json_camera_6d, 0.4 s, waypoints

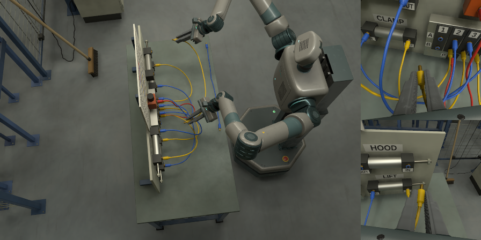R -11 -457 1823, -73 15 67, 14 -92 37, 14. L 49 3 1784, -67 41 62, -37 -91 20, 14. Base. Camera 2715, -4 -38 -93
{"right": {"position": [-0.011, -0.457, 1.823], "rotation": [-0.668, -0.361, -0.651, 0.141, -0.920, 0.366], "gripper": 0.014}, "left": {"position": [0.049, 0.003, 1.784], "rotation": [-0.643, 0.102, -0.759, -0.375, -0.906, 0.196], "gripper": 0.014}, "base": [0.000, 0.000, 0.000]}

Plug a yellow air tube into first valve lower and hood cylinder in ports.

{"right": {"position": [-0.077, -0.433, 1.834], "rotation": [-0.669, -0.218, -0.710, -0.100, -0.921, 0.376], "gripper": 0.000}, "left": {"position": [-0.025, 0.001, 1.823], "rotation": [-0.697, -0.034, -0.717, -0.135, -0.975, 0.177], "gripper": 0.000}, "base": [0.000, 0.000, 0.000]}
